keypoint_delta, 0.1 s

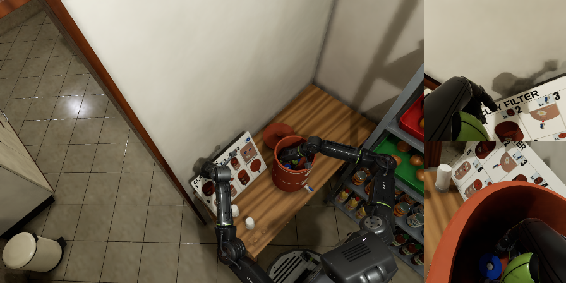R 213 1436 596, 2 99 -14, -98 5 20, 19, tips 16 23 124, 15 70 126, 6 45 63, -10 43 56, -22 42 51. L -151 1276 518, 12 99 7, 80 -5 -60, 30, tips 15 -16 124, 15 -77 125, 7 -44 74, -10 -40 66, -21 -39 59. Base. Camera 1645, -11 88 47, 99 13 0

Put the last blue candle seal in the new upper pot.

R500506500484502503514500497t501509498i500491498m500500500r500500500l500500500 L500500500497500503504499497t500500500i500500500m500500500r500499499l499500500 B500500500
